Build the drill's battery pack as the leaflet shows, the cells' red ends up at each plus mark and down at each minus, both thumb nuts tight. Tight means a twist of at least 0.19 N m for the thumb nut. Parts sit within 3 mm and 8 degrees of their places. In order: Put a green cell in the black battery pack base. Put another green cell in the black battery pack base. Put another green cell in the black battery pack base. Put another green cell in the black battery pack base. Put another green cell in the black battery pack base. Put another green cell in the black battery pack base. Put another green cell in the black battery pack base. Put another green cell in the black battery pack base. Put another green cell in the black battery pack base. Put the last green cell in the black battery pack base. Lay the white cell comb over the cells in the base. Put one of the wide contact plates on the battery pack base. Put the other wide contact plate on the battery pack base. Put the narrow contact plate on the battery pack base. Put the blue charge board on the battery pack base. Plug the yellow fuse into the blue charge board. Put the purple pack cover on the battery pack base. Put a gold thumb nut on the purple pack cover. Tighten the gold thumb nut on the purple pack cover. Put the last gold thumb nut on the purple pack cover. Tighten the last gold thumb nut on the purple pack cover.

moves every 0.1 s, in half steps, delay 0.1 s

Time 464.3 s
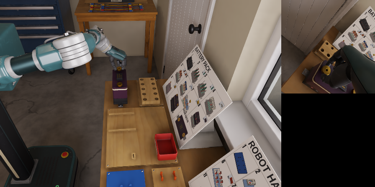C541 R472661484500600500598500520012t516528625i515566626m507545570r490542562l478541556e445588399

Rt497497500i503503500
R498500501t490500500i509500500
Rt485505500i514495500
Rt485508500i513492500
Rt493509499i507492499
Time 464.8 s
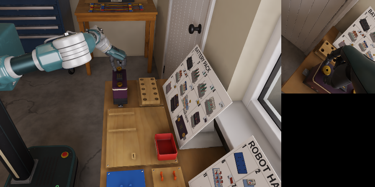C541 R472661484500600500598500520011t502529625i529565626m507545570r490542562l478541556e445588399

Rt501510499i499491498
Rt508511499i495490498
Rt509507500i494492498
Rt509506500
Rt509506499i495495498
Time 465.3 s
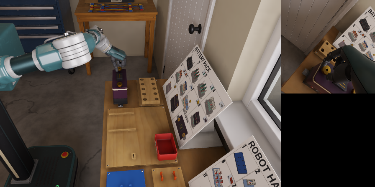C541 R472661484500600500598500521002t502535625i527559625m507545570r490542562l478541556e445588399

Rt510506499i495495498
Rt510506498i494495497
Rt511507497i494494497
Rt511508497i494493497
Rt511509497i495492497
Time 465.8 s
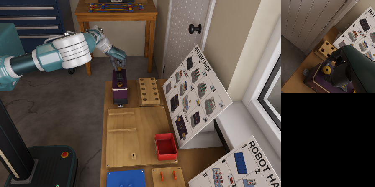C541 R472661484500600500598500521008t509531624i520563625m507545570r490542562l478541556e445588399

hold
Rt504500500i497501500
Rt502497499i498503500
Rt502495499i499505500
Rt500496500i501503500
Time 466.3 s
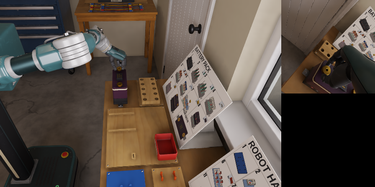C541 R472661484500600500598500521012t515529624i515567625m507545570r490542562l478541556e445588399

Rt493498500i507501500
Rt486503500i513497500
Rt484507500i515493500
Rt489509500i509492500
Rt498509500i502491499
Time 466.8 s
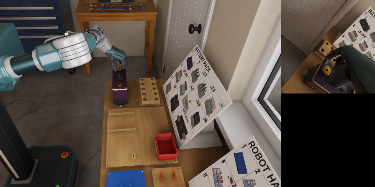C541 R472661484500600500598500520008t500531624i531563626m507545570r490542562l478541556e445588399

Rt506511499i496490498
Rt509510499i494490497
Rt509506500i495494498
hold
Rt509505499i495495498
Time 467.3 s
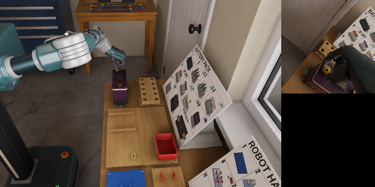C541 R472661484500600500598500521001t502535625i527559625m507545570r490542562l478541556e445588399

Rt510505499i494495498
Rt511505498i493495498
Rt512507497i494494497
Rt511508497i494492497
Rt510509497
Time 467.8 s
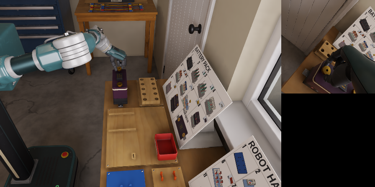C541 R472661484500600500598500521009t510531624i519564626m507545570r490542562l478541556e445588399

Rt508510497
Rt504499500i498501500
Rt503496500i499504500
Ri499504500
Rt496497500i504502500
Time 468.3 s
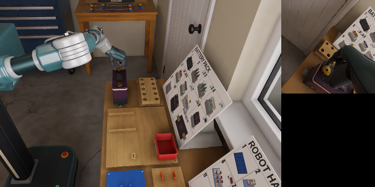C541 R472661484500600500598500520014t516527624i515568626m507545570r490542562l478541556e445588399

Rt488501500i510499500
Rt483505500i514495500
Rt486508500i513493500
R498500501t495509499i506492499
Rt503510499i498490498
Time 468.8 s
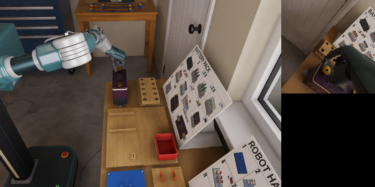C541 R472661484500600500598500520006t499532625i531562626m507545570r490542562l478541556e445588399

Rt509511499i494489497
Rt509506500i494493498
Rt509506500
Rt509506499i495494498
Rt510506499i495494498
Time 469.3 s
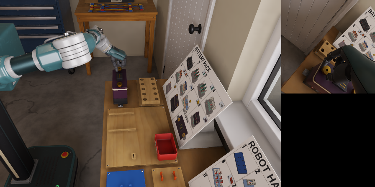C541 R472661484500600500598500520002t502535625i527559625m507545570r490542562l478541556e445588399

Rt511506498i494494497
Rt512506498i493494497
Rt513508497i494493497
Rt512509497i495491497
Rt510510497i497490497
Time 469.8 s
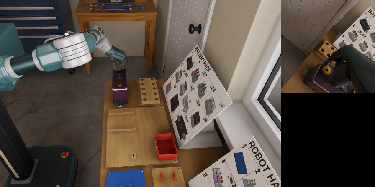C541 R472661484500600500598500521010t511530625i518565626m507545570r490542562l478541556e445588399

Rt505500500i497500500
Rt502498500i498503500
Rt501496500i499504500
Rt498497499i502503499
Rt491499500i508500500
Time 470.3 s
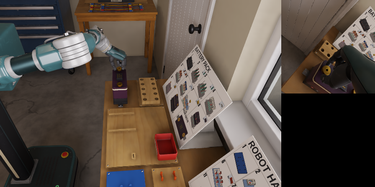C541 R472661484500600500598500521015t516526625i515568626m507545570r490542562l478541556e445588399

Rt485504500i513496500
Rt485508500i514493500
Rt491509500i508492500
Rt500510499i501491499
Rt507511499i495490498
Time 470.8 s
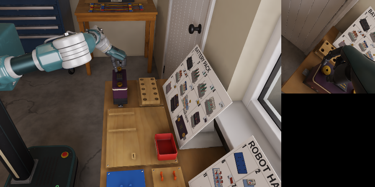C541 R472661484500600500598500520003t499534625i530560626m507545570r490542562l478541556e445588399

Rt509510498i494490497
Rt509506500i495494498
Rt510505500
Rt510505499i495495498
Rt511506498i495495497
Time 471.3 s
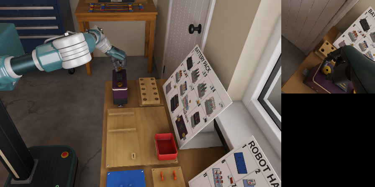C541 R472661484500600500598500521003t503534625i526560626m507545570r490542562l478541556e445588399

Rt511506497i493494497
Rt511507497
Rt511508497i494492497
hold
Rt508510498i498491498
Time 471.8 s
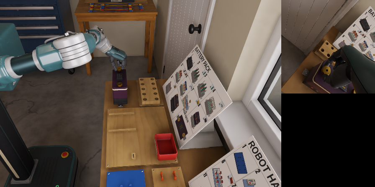C541 R472661484500600500598500520009t513530624i517564625m507545570r490542562l478541556e445588399

Rt503498500i498502500
Rt502495500i499505500
Rt500495500
R498500501t494498500i505502500
Rt487502500i511498500
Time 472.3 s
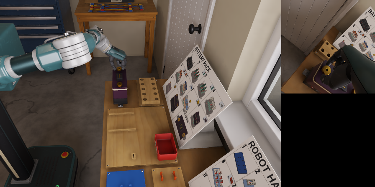C541 R472661484500600500598500521016t515526624i516569625m507545570r490542562l478541556e445588399

Rt484507500i515494500
Rt488508500i511492500
Rt496509499i504492499
Rt505510499i497490498
Rt508511499i494490497
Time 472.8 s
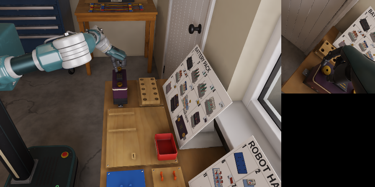C541 R472661484500600500598500520001t500536624i529559625m507545570r490542562l478541556e445588399

Rt509506500i495493498
Rt509505500
Rt510505499i496495498
Rt510505499i494495498
Rt511506498i494495497
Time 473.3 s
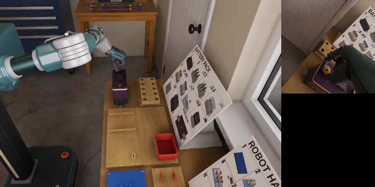C541 R472661484500600500598500521004t504534624i526560625m507545570r490542562l478541556e445588399

Rt511507497i493494497
Rt512508497i494493497
Rt511509497i495492497
Rt509510497i497491498
Rt505499500i498501500
